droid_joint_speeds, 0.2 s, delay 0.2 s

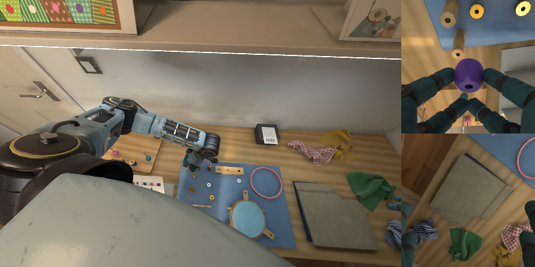R joints 84 94 -86 113 90 -88 -41, 378 -440 412, 0 0 -100, 50 87 1, 112, tips 19 -66 131, 19 66 131, -19 66 131, -19 -66 131. L joints 50 38 -95 102 50 -94 88, 330 213 168, -11 40 -91, -97 -26 0, 25, tips 18 21 131, 19 -20 131, -19 -7 130, -19 6 130. Torso joints 934. Base. Head 29 57. Camera 115 32 840, 47 26 -84, 48 -88 0

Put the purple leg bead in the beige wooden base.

[0.00, 0.00, 0.00, 0.01, 0.00, 0.00, 0.00, 0.00, 0.000, 0.000, 0.000, 0.000, 0.000, 0.000, 0.000, 0.000, 0.000, 0.000, 0.000, 0.000, 0.17, 0.38, 0.15, 0.04, 0.13, 0.02, -0.42, 0.91, 0.000, 0.000, 0.000, 0.000, 0.000, 0.000, 0.000, 0.000, 0.000, 0.000, 0.000, 0.000, 0.000, 0.000, 0.000, 0.00, 0.00, 0.00]
